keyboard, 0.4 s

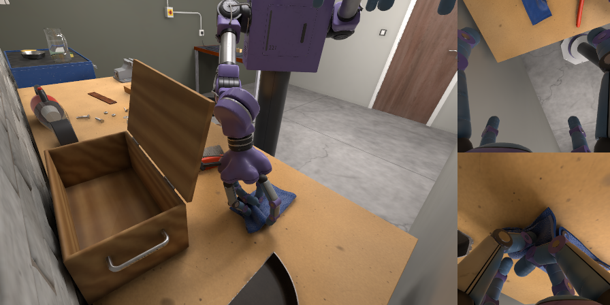R 78 455 430, 19 96 -18, 72 -1 69, 7, tips 0 -7 177, -23 0 138, -2 20 181, -68 0 179. L 289 -23 528, 0 100 0, -92 0 39, 195, tips 0 110 179, 110 0 179, 0 -110 179, -110 0 179. Camera 478, 3 54 84, 100 -5 0

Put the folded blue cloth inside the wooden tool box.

R> d9 r31 w5 e4 x7 middle 0 -4 -2
